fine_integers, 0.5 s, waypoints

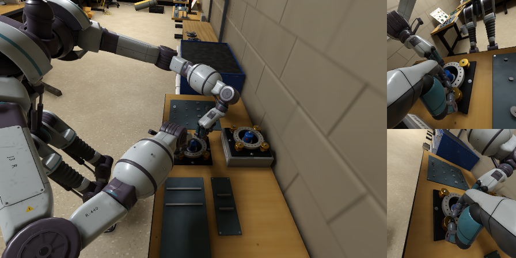R 577 -99 853, -1 -1 -100, 50 87 -1, 6, tips 24 39 134, 27 76 135, 9 54 90. L 699 22 855, 0 1 -100, 76 65 0, 5, tips 24 -40 134, 26 -77 135, 9 -54 91. Base. Camera 548 -707 1554, 9 74 -66, 100 -5 8
57657,-9904,85259,-8147,-30323,213,592,2430,3878,13383,2691,7642,13542,869,5378,8974,69926,2189,85498,-13171,-28410,-156,538,2409,-3966,13355,2636,-7665,13509,864,-5423,9114,0,0,0

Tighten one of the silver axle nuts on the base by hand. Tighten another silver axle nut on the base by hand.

57774,-9529,85323,4213,-31076,116,539,2433,3985,13283,2690,7649,13538,869,5396,9292,70126,2601,85484,-1079,-31362,-50,565,2413,-3900,13357,2623,-7661,13500,864,-5423,9314,0,1,-2
